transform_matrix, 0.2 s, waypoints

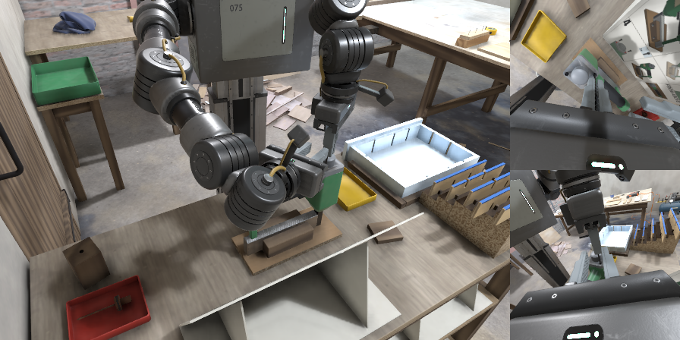R 611 -45 307, -61 78 -17, 79 62 0, 24. L 565 15 272, 0 0 -100, 68 -74 0, 3. Base. Camera 1093 -322 687, -75 25 -61, 31 95 1
right matrix: -0.106 0.787 -0.608 0.611 0.133 0.617 0.776 -0.045 0.985 0.001 -0.170 0.307; gripper: 0.024
left matrix: 0.735 0.678 0.000 0.565 0.678 -0.735 -0.002 0.015 -0.002 0.001 -1.000 0.272; gripper: 0.003
base: 0.000 0.000 0.000

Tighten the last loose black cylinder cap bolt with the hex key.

right matrix: -0.107 0.787 -0.607 0.610 0.133 0.617 0.776 -0.044 0.985 0.002 -0.171 0.308
left matrix: 0.328 0.945 0.000 0.565 0.945 -0.328 -0.002 0.016 -0.002 0.000 -1.000 0.274; gripper: 0.000
